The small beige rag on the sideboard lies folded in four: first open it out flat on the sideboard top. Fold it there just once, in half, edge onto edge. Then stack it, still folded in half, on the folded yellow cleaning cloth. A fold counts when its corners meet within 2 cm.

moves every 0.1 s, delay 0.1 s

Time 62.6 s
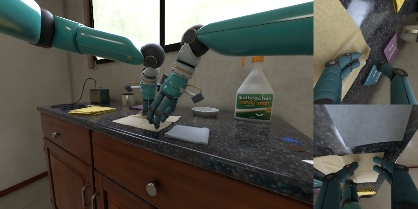C508 R502525343463590523446499416033t500474645i512525646m488525646e571482273 L487522379485577562483436575028t500523646i512478647m488478646e423462335 E533508

L501493497484500496500t500501500i500499500m500499500
L501492498482500495500t500504500i500496500m500496500
L500492500482500495500t500501500i500499500m500499500
L500492501482500496500t500503500i500496500m500496500
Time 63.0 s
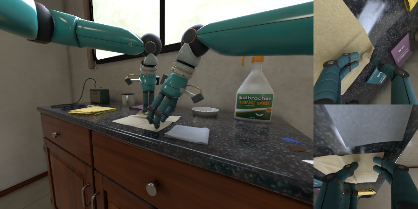C508 R502525343463590523446499416033t500474645i512525646m488525646e571482273 L488519378490591541479458588033t500526646i512475647m488476646e422460335 E533508

L500494501482500496500t500501500i500499500m500499500
L500495501482500496500t500503500i500496500m500496500
L499497500482500496500t500503500
Ri500503502 L500499500487500496500
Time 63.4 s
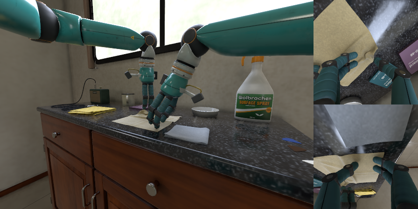C508 R502525343463590523446499416033t500474645i512525646m488525646e571482273 L488517377496599515478484596039t500529646i512472647m488473647e423459335 E533508

hold
L500500501499500500500
hold
Lt500499500i500501500m500501500
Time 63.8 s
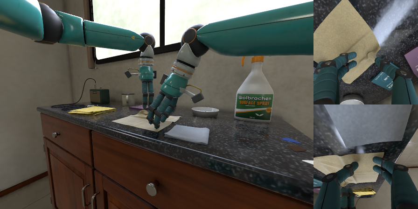C508 R502525343463590523446499416033t500474645i512524647m488525646e571482273 L488516377499600507477493597042t500530646i512471647m488471647e425460335 E533508

L499502505496500499500t500495500i500506500m500505500
L497504511489500498500e511503505
Ri500504501 L495506515485500497500t500495500i500506500m500505500e517504506
L495505517484500496500t500499500i500501500m500501500
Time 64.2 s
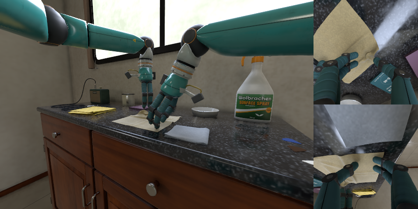C508 R502525343463590523446499416033t500474645i512524647m488525646e571482273 L487518380500600496477504597033t500526646i512476647m488475647e427461336 E533508

L496505517484500496500t500492498i500506498m500506499
L496505516484500496500t500497500i500502500m500503500
L497508511488500497500t500493498i500506499m500505499
L498512505t500501501i500499501m500500501
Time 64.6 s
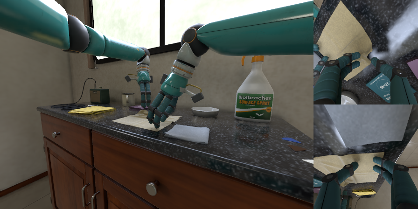C508 R502524343463590523446499416033t500474645i512525647m488525646e571482273 L486519386507596472479529593024t500521645i512480646m488479646e440465340 E533508

L499514502t500502501
L499511501
L500507501i500499500
hold
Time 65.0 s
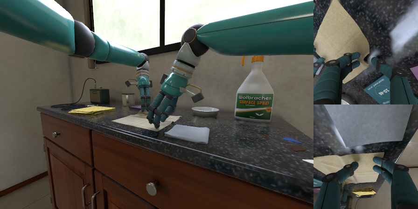C508 R502524343463590523446499416033t500474645i512525647m488525646e571482273 L485524387507595470479531593025t500522646i512479647m488479647e443468340 E533508

hold
Lt500499500i500501500m500501500
Lt500495499i500503499m500504499
Lt500490497i500507498m500508498
Lt500498500i500501500m500502500
Lt500492497i500507498m500508498
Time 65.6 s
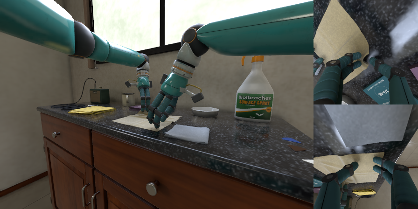C508 R502524343463590523446499416033t500474645i512525646m488525646e571482273 L485524387507595470479531593015t500515644i512483646m488484646e443468340 E533508

Lt500502502i500501501m500500501
Lt500497499i500503499m500503499
Lt500501502i500500501m500500501
Lt500496499i500503500m500504499
Lt500488495i500509497m500510496
Lt500499501i500503501m500502501
Lt500499500i500501500m500501500
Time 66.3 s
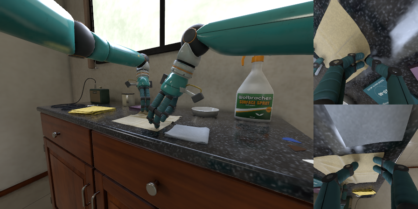C508 R502524343463590523446499416033t500474645i512525646m488525646e571482273 L485524387507595470479531593000t500507642i512490644m488492644e443468340 E533508

Lt500505503i500498502m500497502
Lt500498499i500502499m500502499
Lt500492497i500507498m500506498
Lt500498501i500503501m500503501
hold
Lt500500502i500502501m500502501
Ri500503502 Lt500497501i500505500m500504500
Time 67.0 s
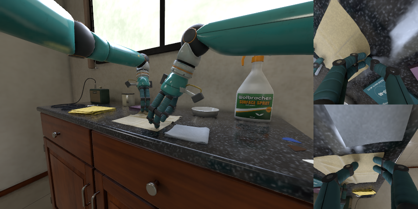C508 R502524343463590523446499416033t500474645i512525646m488525646e571482273 L485524387507595470479531593000t500507645i512493647m488494646e443468340 E533508

Lt500496500i500505500m500504500
Lt500495500i500505500m500505500
Lt500493497i500506497m500504498
Lt500482491i500515493m500513494
Lt500473483i500522488m500521489
Lt500471481i500524486m500522487
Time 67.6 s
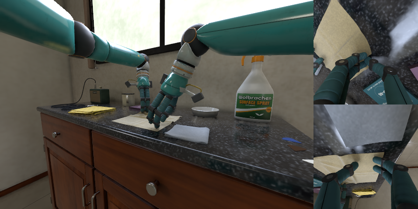C508 R502524343463590523446499416033t500474645i512524647m488525646e571482273 L485524387507595470479531593000t500503645i512496647m488499646e443468340 E533508

Ri500504501 Lt500475483m500517490
L499500500501500500500
L500499498507500502500i500524487
L501498496514500504500
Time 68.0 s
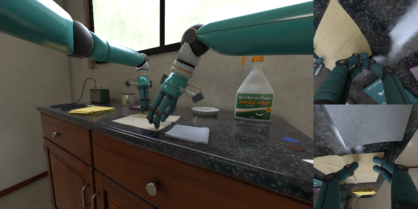C508 R502524343463590523446499416033t500474645i512525647m488525646e571482273 L485524387507596472478529593000t500500644i512496647m488504644e442468340 E533508

L502496495517500504500
L502496495518500504500
L502497495518500504500
L501498494517500504500
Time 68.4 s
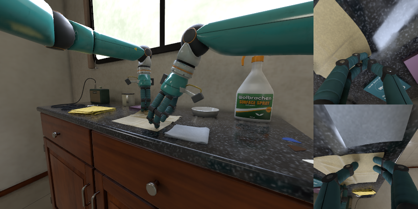C508 R502524343463590523446499416033t500474645i512525646m488525646e571482273 L486523385500600498477502597000t500500644i512496647m488504644e431463338 E533508

L501498495517500504500
L501499495517500504500
L502500495518500504500
L502501495518500504500
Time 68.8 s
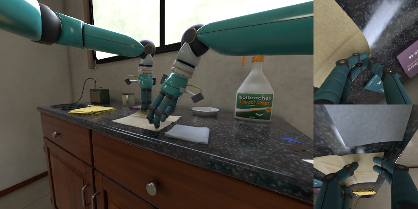C508 R502524343463590523446499416033t500474645i512525646m488525646e571482273 L486522383494597525478475594000t500500644i512496647m488504644e424460335 E533508

L501501495517500504500
L501502495517500504500
L501502495518500505500m500515491
L501503495516500504500
